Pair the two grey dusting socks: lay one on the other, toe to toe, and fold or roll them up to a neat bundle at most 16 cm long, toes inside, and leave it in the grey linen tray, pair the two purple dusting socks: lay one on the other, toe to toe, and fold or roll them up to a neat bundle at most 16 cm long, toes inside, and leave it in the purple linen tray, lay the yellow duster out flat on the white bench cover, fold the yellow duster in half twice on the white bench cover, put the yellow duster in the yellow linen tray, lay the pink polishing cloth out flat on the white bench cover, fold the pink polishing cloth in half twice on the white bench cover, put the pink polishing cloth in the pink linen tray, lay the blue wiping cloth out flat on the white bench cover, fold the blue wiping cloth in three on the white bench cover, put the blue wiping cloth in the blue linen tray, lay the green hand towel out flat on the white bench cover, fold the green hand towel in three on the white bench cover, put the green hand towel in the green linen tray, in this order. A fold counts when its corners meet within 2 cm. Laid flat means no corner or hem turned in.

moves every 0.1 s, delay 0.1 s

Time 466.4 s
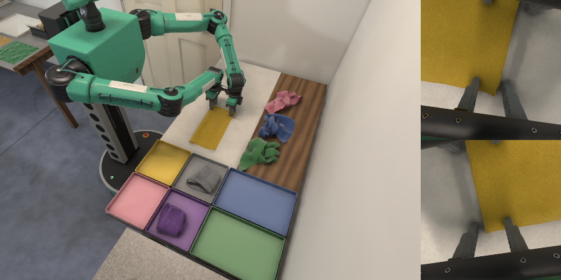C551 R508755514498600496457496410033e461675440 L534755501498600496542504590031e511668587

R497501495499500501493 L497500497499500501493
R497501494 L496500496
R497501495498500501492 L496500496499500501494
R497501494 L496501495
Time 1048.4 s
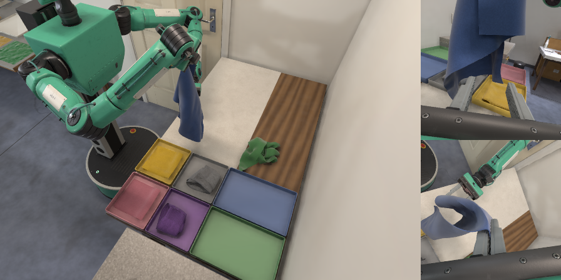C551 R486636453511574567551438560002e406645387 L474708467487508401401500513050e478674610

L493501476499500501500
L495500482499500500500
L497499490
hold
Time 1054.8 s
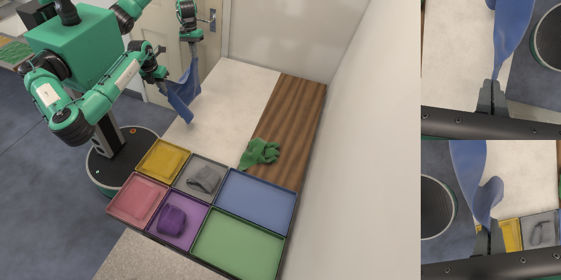C551 R453685467526596507589479459002e399642380 L483685532511596476412521542002e453614633

hold
R499499500 L499499500
hold
hold
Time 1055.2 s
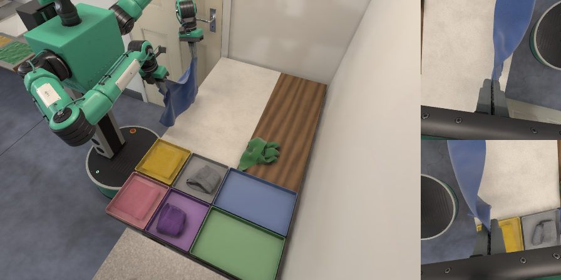C551 R453685467526596507589479459002e399642380 L483685532511596476412521542002e453615634

hold
hold
hold
hold
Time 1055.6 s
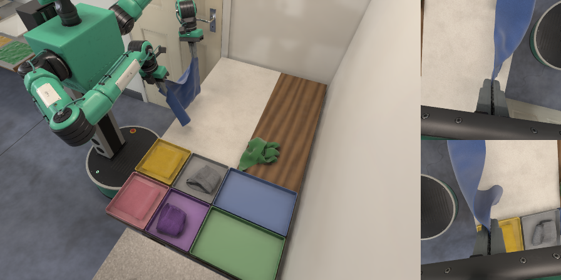C551 R453685467526596507589479459002e399642380 L483685532511596476412521542002e453615634

hold
hold
hold
hold
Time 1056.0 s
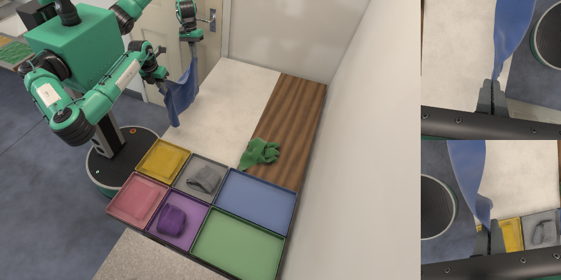C551 R453685467526596507589479459002e399642380 L483685532511596476412521542002e453615634

hold
hold
hold
hold
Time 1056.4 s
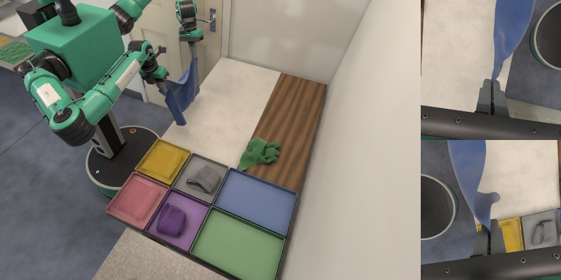C551 R453685467526596507589479459002e399642380 L483685532511596476412521542002e453615634

hold
hold
hold
hold
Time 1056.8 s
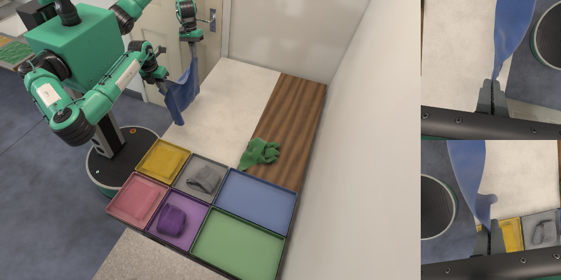C551 R453685467526596507589479459002e399642380 L483685532511596476412521542002e453615634

hold
hold
hold
hold
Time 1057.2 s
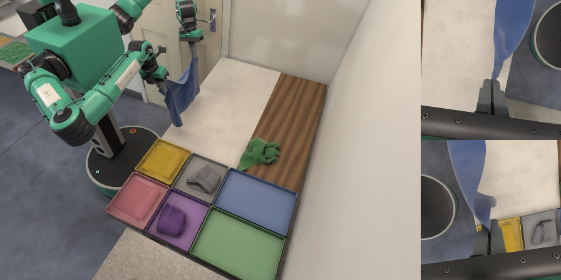C551 R453685467526596507589479459002e399642380 L483685532511596476412521542002e453615634

hold
hold
hold
hold
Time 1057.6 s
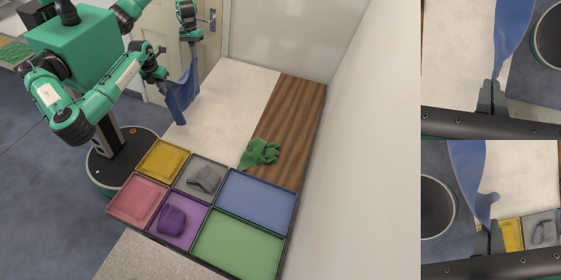C551 R453685467526596507589479459002e399642380 L483685532511596476412521542002e453615634

hold
hold
hold
hold
